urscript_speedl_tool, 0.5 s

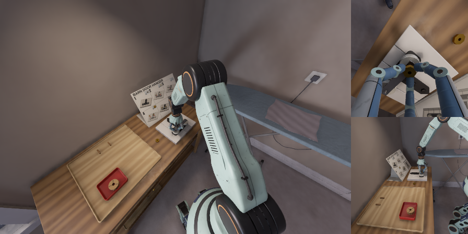R 4 705 511, 1 100 0, -87 0 49, 23, tips 0 -18 146, 18 9 146, -17 11 146. Base. Camera 790, 0 75 66, 100 0 0

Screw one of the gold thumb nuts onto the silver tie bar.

speedl(in_tool([0.000, -0.001, 0.000, 0.00, 0.01, 1.75]), a=5)
rq_move(240)
set_thumb([0.000, 0.002, -0.001])
set_index([0.000, 0.000, 0.000])
set_middle([-0.001, -0.003, 0.000])
set_base([0.000, 0.000, 0.000])
